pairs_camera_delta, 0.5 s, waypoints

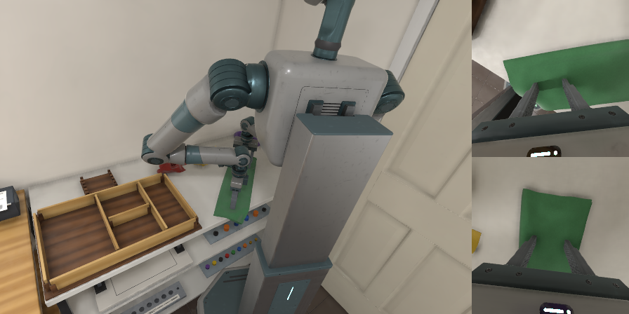R 37 44 1468, -12 82 56, 98 18 -5, 70. L -9 209 1215, -13 82 56, 15 -54 83, 60. Base. Camera 855, 12 -82 -56

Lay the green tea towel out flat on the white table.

R: position x=-26 y=+2 z=+2 rotation rx=+0.6 ry=-4.8 rz=-2.7 grip=+1 | L: position x=+3 y=+9 z=+1 rotation rx=+0.6 ry=-4.2 rz=-2.9 grip=-1 | base forward=+0 left=+0 turn_left=+0.0
